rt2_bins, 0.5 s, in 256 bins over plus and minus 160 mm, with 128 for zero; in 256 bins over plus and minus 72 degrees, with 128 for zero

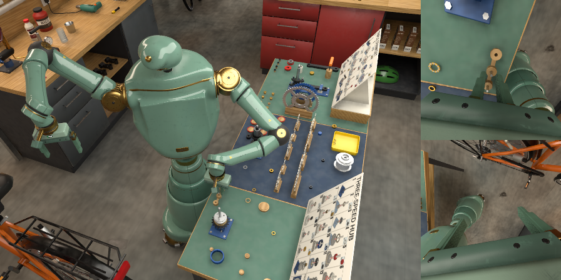R 306 -419 1269, 0 0 -100, 0 -100 0, 110. L 327 140 890, 0 0 -100, -49 -87 0, 22. Base. Camera 1167 89 2143, -68 3 -73, 13 99 -8

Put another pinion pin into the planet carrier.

0 128 128 128 128 128 128 0 128 128 123 128 128 128 255 128 128 128
